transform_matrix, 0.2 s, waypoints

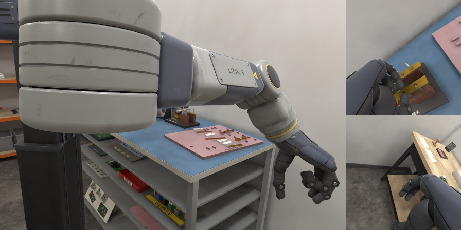R 492 -240 175, 1 0 -100, 100 0 1, 49, tips 15 14 125, 24 79 126, 6 78 125, -10 40 66, -21 40 60. L 288 748 105, -4 -5 -100, -73 -68 6, 4, tips 17 -33 107, 18 -59 108, 7 -45 63, -10 -43 56, -22 -42 51. Base. Camera 251 -658 428, -2 97 -25, 100 3 4
right matrix: 0.000 1.000 0.005 0.492 1.000 0.000 -0.005 -0.240 -0.005 0.005 -1.000 0.175; gripper: 0.049; thumb: 0.015 0.014 0.125; index: 0.024 0.079 0.126; middle: 0.006 0.078 0.125; ring: -0.010 0.040 0.066; little: -0.021 0.040 0.060
left matrix: 0.677 -0.735 -0.041 0.288 -0.736 -0.676 -0.047 0.748 0.007 0.062 -0.998 0.105; gripper: 0.004; thumb: 0.017 -0.033 0.107; index: 0.018 -0.059 0.108; middle: 0.007 -0.045 0.063; ring: -0.010 -0.043 0.056; little: -0.022 -0.042 0.051
base: 0.000 0.000 0.000

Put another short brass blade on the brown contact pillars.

right matrix: 0.000 1.000 0.005 0.493 1.000 0.000 -0.004 -0.240 -0.004 0.005 -1.000 0.175; thumb: 0.015 0.014 0.124; little: -0.022 0.040 0.059
left matrix: 0.677 -0.735 -0.041 0.288 -0.736 -0.676 -0.047 0.748 0.006 0.062 -0.998 0.105; gripper: 0.000; thumb: 0.018 -0.042 0.101; index: 0.020 -0.050 0.103; ring: -0.011 -0.042 0.056; little: -0.021 -0.042 0.051
